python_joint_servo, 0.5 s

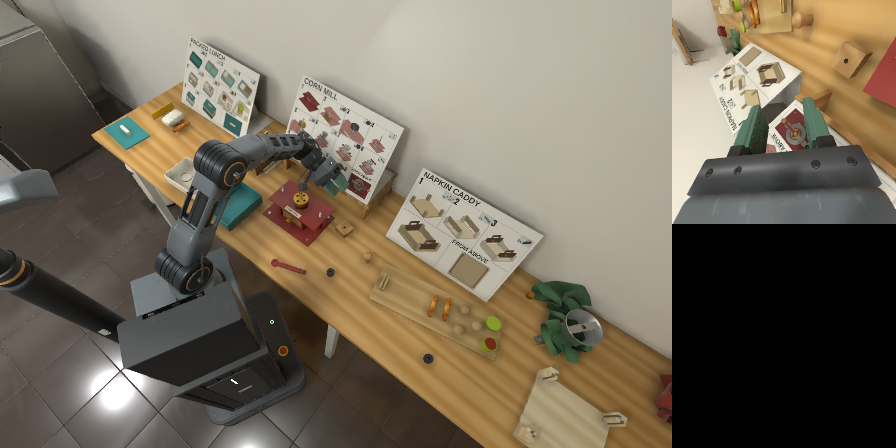R joints 62 35 91 -62 69 19, 160 -526 208, -71 -42 -57, 39 44 -81, 45. Torso joints 530. Base. Camera -450 -164 1121, 45 -27 -85, -43 -90 5
arm.servo_j([1.089, 0.608, 1.581, -1.083, 1.197, 0.325])
arm.gripper.move(0.045)
torso.move(0.530)
base.move(0.000, 0.000, 0.000)

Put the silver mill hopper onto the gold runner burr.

arm.servo_j([1.162, 0.619, 1.564, -1.016, 1.107, 0.691])
